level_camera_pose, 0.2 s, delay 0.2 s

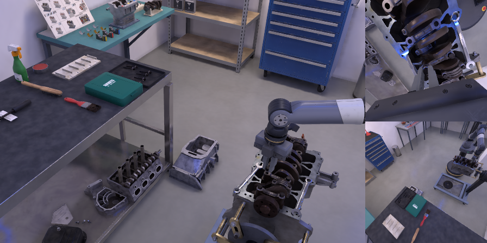R 303 836 879, 0 100 0, 76 0 -65, 13. Base. Camera 1864, 1 60 80, 100 -2 0
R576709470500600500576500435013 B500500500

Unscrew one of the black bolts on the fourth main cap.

R575709470501600501599499516000
